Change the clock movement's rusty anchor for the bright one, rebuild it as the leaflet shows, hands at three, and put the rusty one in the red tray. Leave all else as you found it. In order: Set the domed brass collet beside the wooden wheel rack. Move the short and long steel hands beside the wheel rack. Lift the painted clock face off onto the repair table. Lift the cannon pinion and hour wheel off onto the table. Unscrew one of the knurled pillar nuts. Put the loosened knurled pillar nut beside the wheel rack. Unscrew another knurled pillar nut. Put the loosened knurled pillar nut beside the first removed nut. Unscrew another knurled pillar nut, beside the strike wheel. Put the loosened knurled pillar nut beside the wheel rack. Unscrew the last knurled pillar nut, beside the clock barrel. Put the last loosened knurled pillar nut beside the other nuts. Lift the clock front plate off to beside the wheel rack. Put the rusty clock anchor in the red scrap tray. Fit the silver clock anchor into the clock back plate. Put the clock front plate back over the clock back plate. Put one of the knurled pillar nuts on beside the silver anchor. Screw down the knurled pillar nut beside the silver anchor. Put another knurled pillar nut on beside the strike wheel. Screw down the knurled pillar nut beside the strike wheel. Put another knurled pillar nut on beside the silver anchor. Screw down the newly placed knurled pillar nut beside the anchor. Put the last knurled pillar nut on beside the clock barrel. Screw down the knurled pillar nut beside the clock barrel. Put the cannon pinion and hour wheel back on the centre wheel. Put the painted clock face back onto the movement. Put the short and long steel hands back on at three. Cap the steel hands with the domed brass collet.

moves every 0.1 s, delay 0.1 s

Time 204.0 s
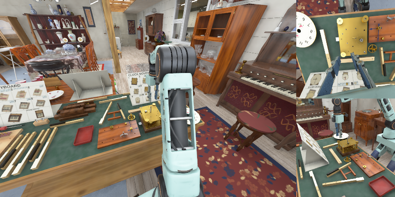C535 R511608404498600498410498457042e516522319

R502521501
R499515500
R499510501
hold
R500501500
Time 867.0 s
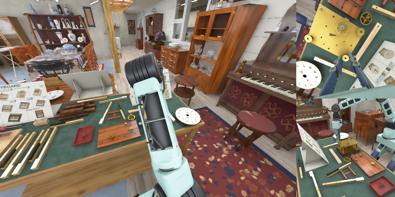C535 R512620405499600501414498551023e497528321

R500500500500513500500
R500500500500508500500
hold
hold
R499500500500504500500
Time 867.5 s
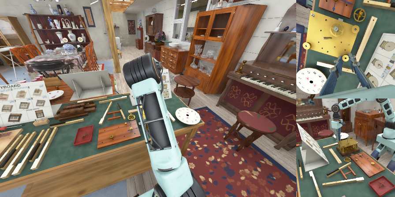C535 R512620405499600501423499564023e496528322

R500500499500518500500
R500500499500531500500
R500500499500536500500
R500500500500538500500
R499500500499539500500
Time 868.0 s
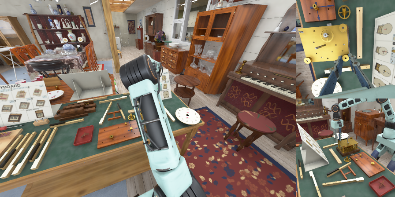C535 R512620404499600501460498592023e493529322

R499500500500538500500
R499500500500537500500
R499500500500538500500
R499500500500538500500
R499500500499537500500
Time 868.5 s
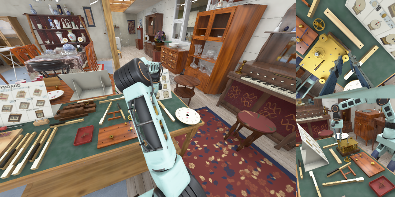C535 R511620404500600502525498597023e488532322

R499500500500538500500
R499500500500538500500
R499500500499537500500
R500500500500538500500
R500500500500538500500
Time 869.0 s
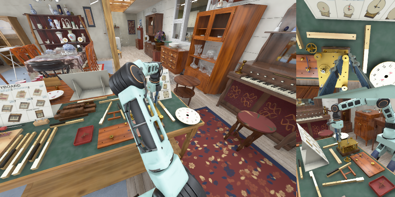C535 R511620404501600501583499556023e484536323

R500500500500538500500
R500500500500538500500
R500500500499535500500
R500500500500520500500
R500500500500506500500
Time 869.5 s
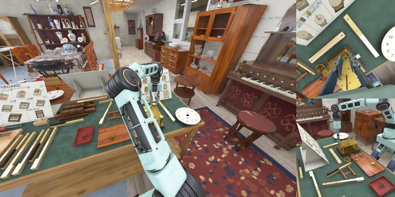C535 R511620405501600499599499485023e479539324

hold
hold
R500500500500500500515
R500500500500500500514
hold
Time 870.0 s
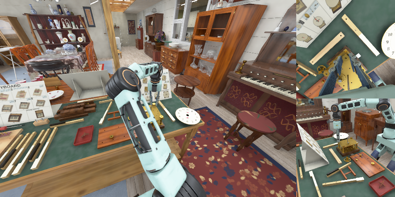C535 R510620405501600500599499483035e479540324

hold
hold
hold
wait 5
R500500500500497500500
R500500500500486500500
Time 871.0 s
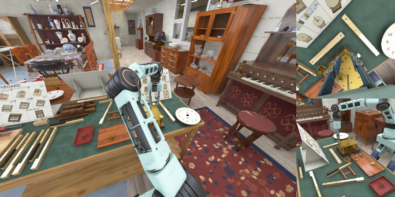C535 R511620405501600499599499484037e479540324

R500500500500475500500
R500500500500471500500
R500500500500470500500
R500500500500470500500
R500500501500469500500
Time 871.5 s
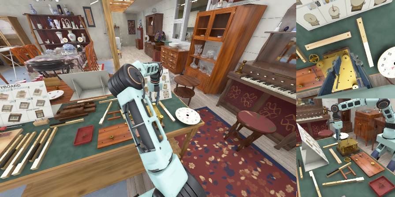C535 R511620405501600500596499526037e482537324

R500499501500470500500
R500500500500470501500
R500500500500470501500
R500500500500471500500
R499500500501470500500
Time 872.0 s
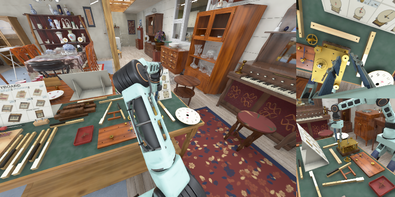C535 R511620404500600500561500579038e487534323

R500499500501470500500
R500499500500470500500
R500500500500470500500
R500500500500470500500
R500500500500470500500
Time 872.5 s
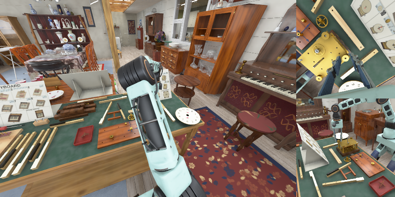C535 R511620404500600501508499600038e491530322

R500500500500470500500
R500500500500470501500
R500500500500470501500
R501500501500470500500
R500500500500470500500
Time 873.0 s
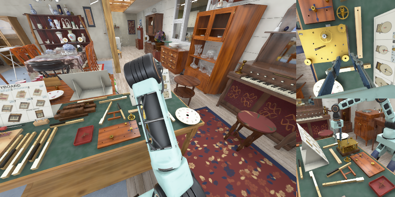C535 R512620404499600501452499588037e496528322

R500500500500469500500
R500500499500470500500
R499500500500470500500
R500500500500470500500
R500500500500471500500
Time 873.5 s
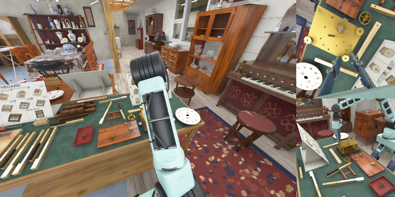C535 R512620405499600500411499546037e500527322

R501500500500473500500
R500500500500484500500
hold
hold
hold
hold
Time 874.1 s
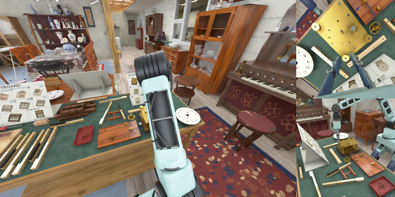C535 R512620405499600500401499517038e503526321

hold
hold
R500500500500500500463
hold
hold
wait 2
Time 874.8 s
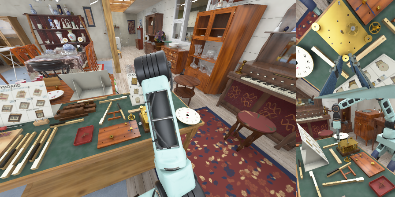C535 R512620405499600500401499517024e503526321

hold
hold
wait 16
R500500500500504500500
R500500500500518500500
R500500500500532500500
